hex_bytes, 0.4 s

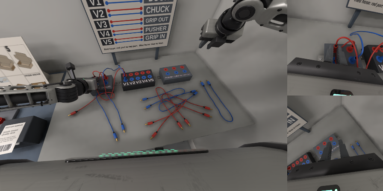R 274 237 417, 12 82 56, 98 0 -20, 24. L -275 400 369, 1 55 83, 100 0 -1, 12. Base. Head -3 57. Camera 465, 0 84 54, 100 0 0

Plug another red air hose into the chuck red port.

800800800800800800C9380E8017F17FF7EB7FFC1D800800800800800
